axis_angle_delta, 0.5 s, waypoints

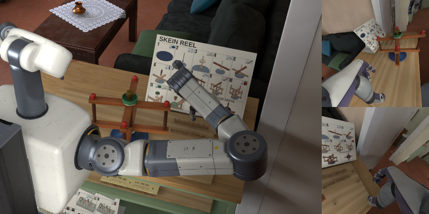R 460 -346 979, 12 11 -99, 63 -77 -1, 43, tips 15 18 124, 23 76 125, 7 76 125, -10 40 66, -21 40 59. L 457 252 931, -21 -27 -94, -79 62 0, 46, tips 15 -5 125, 15 -89 126, 6 -43 74, -10 -40 66, -21 -39 59. Base. Camera -631 -614 1928, 72 28 -64, 40 -92 6

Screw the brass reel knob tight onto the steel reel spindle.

right position: -0.5 -3.2 -0.1; rotation: 0.01 -0.28 0.96 4.4; gripper: 4.3; thumb: 0.0 0.0 0.0; index: -0.1 0.0 0.0; little: 0.0 0.0 -0.1
left position: 0.0 0.0 0.0; rotation: 0.74 0.54 -0.40 0.1; gripper: 4.5; thumb: 0.0 0.0 0.0; index: 0.0 0.0 0.0; middle: 0.0 0.0 0.0; ring: 0.0 0.0 0.0; little: 0.0 0.0 0.0
base: 0.0 0.0 0.0
